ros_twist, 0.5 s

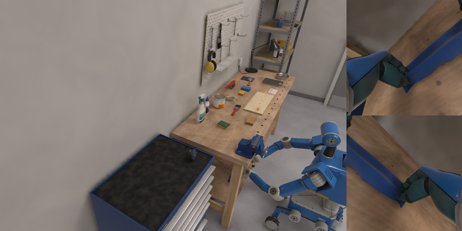R 693 -103 278, 15 1 -99, 99 1 15, 5, tips 16 32 126, 21 52 126, 4 52 127. L 691 111 279, 14 0 -99, -99 -1 -14, 6, tips 16 -33 125, 22 -53 126, 4 -56 125. Base. Camera 307 1851 2059, 46 -71 -53, -84 -55 2

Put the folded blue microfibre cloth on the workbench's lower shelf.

right_twist: {linear: {x: -0.001, y: 0.001, z: 0.000}, angular: {x: 0.00, y: 0.00, z: 0.00}}
right_gripper: {position: 0.018}
right_thumb: {thumb_x: -0.002, thumb_y: -0.046, thumb_z: 0.008}
right_index: {index_x: 0.001, index_y: 0.049, index_z: 0.010}
right_middle: {middle_x: -0.001, middle_y: 0.047, middle_z: 0.008}
left_twist: {linear: {x: -0.002, y: -0.001, z: -0.001}, angular: {x: 0.00, y: 0.00, z: 0.00}}
left_gripper: {position: 0.019}
left_thumb: {thumb_x: -0.001, thumb_y: 0.043, thumb_z: 0.007}
left_index: {index_x: 0.001, index_y: -0.049, index_z: 0.008}
left_middle: {middle_x: 0.000, middle_y: -0.033, middle_z: 0.003}
cmd_vel: {linear: {x: 0.000, y: 0.000}, angular: {z: 0.000}}
